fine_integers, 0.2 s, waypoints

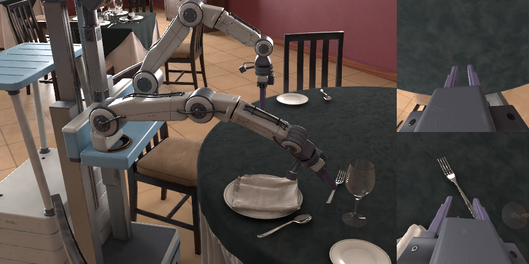R 996 -117 51, 46 38 -80, 63 -77 -1, 44. L 740 216 163, 0 0 -100, 0 -100 0, 20. Camera 914 -1396 839, -24 87 -44, 97 25 -4
99557,-11688,5067,-26273,-9367,-8690,4403,74021,21612,16272,-31412,75,-55,2044

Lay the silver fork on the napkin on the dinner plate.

99895,-11432,4765,-26372,-9141,-8804,4402,74033,21571,16264,-31375,61,-50,2044
